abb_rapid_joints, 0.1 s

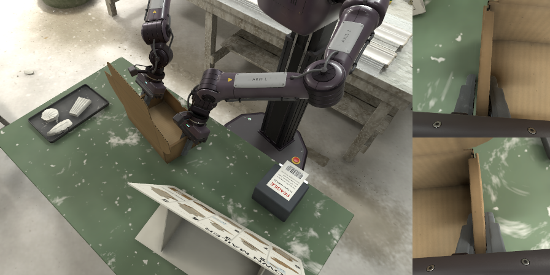R joints 70 38 -96 86 -46 -34 126, 598 -161 845, 50 0 -87, 0 -100 0, 9. L joints 71 23 -96 78 -55 -36 136, 590 80 840, 46 3 -89, 0 -100 -3, 14. Torso joints 772. Base. Camera 904 566 1690, -39 -45 -80, -78 62 3
T_ROB_R: MoveAbsJ [70.2,37.7,-95.5,85.8,-46.4,-34.0,126.0], vmax, fine, tool0;
T_ROB_R: g_MoveTo 8.9;
T_ROB_L: MoveAbsJ [71.1,23.2,-95.9,78.3,-55.4,-36.2,135.6], vmax, fine, tool0;
T_ROB_L: g_MoveTo 13.6;
Set_torso [771.7];
Set_base [0.0,0.0,0.0];

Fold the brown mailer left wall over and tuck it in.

T_ROB_R: MoveAbsJ [69.8,37.9,-96.1,86.1,-44.8,-35.0,125.7], vmax, fine, tool0;
T_ROB_R: g_MoveTo 0.1;
T_ROB_L: MoveAbsJ [70.7,24.1,-98.3,79.8,-50.7,-38.5,134.8], vmax, fine, tool0;
Set_torso [769.5];
